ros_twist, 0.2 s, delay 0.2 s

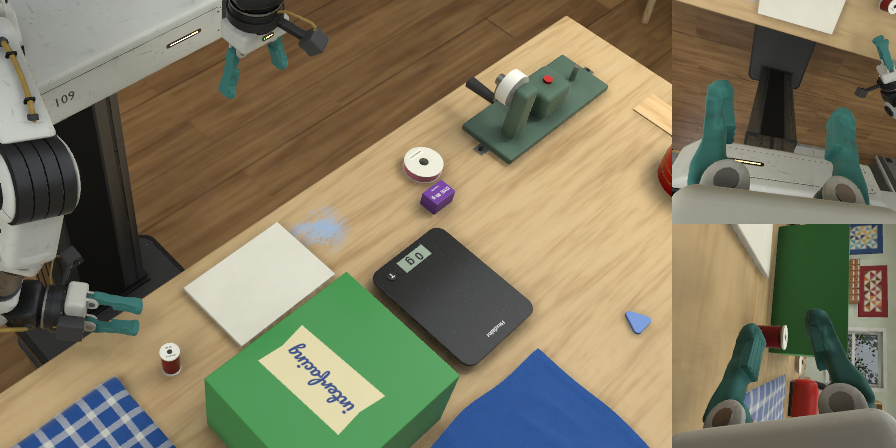R 351 -174 63, 67 72 -18, -1 25 97, 32. L 334 66 387, 0 0 -100, 0 -100 0, 72. Camera 949 -476 1149, -38 47 -79, 69 72 9

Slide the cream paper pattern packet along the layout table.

right_twist: {linear: {x: -0.070, y: 0.011, z: 0.001}, angular: {x: 0.10, y: 0.04, z: -0.10}}
right_gripper: {position: 0.032}
left_twist: {linear: {x: 0.041, y: -0.014, z: -0.164}, angular: {x: 0.00, y: 0.00, z: 0.00}}
left_gripper: {position: 0.072}
